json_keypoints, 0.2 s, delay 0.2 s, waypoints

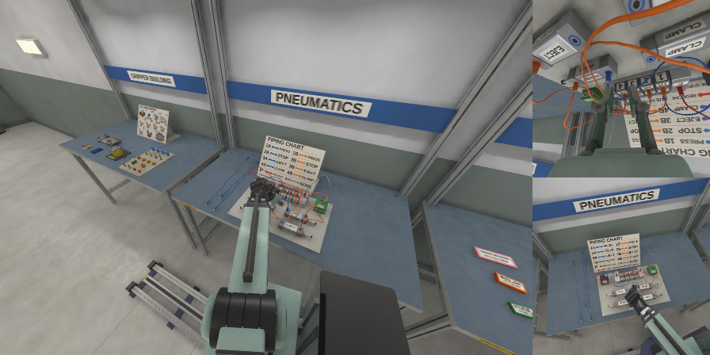R 80 -562 120, -33 -45 -83, 82 -58 -1, 25. Base. Camera -23 88 852, 20 -74 -65, -96 -27 0
{"arm": {"points": [119.9, -507.0, 219.2, 61.8, -548.7, 120.3, 98.2, -574.4, 119.8]}, "base": [0.0, 0.0, 0.000]}

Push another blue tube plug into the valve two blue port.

{"arm": {"points": [144.2, -555.1, 283.2, 116.3, -594.5, 171.1, 160.5, -599.7, 170.8]}, "base": [0.3, 0.0, 0.000]}
